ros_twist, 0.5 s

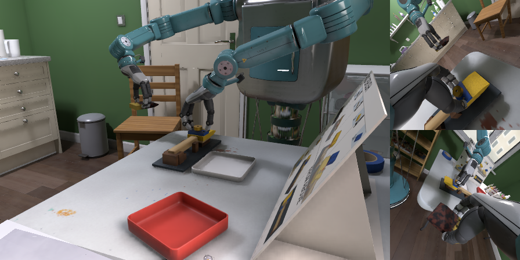R 504 -313 852, 0 0 -100, 17 98 0, 51, tips 15 13 125, 21 78 126, 4 78 125. L 493 -45 814, 0 1 -100, -18 98 1, 45, tips 15 -17 124, 22 -77 125, 4 -77 125. Base. Camera 1188 586 1098, -70 -65 -30, -68 73 -2

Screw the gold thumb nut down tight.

right_twist: {linear: {x: 0.000, y: 0.000, z: 0.000}, angular: {x: 0.00, y: 0.00, z: 0.00}}
right_gripper: {position: 0.036}
right_thumb: {thumb_x: 0.000, thumb_y: 0.000, thumb_z: 0.000}
right_index: {index_x: 0.000, index_y: 0.000, index_z: 0.000}
right_middle: {middle_x: 0.000, middle_y: 0.000, middle_z: 0.000}
left_twist: {linear: {x: -0.004, y: -0.004, z: 0.001}, angular: {x: 0.00, y: 0.00, z: 1.09}}
left_gripper: {position: 0.044}
left_thumb: {thumb_x: 0.000, thumb_y: 0.000, thumb_z: 0.000}
left_index: {index_x: 0.000, index_y: 0.000, index_z: 0.000}
left_middle: {middle_x: 0.000, middle_y: 0.000, middle_z: 0.000}
cmd_vel: {linear: {x: 0.000, y: 0.000}, angular: {z: 0.000}}
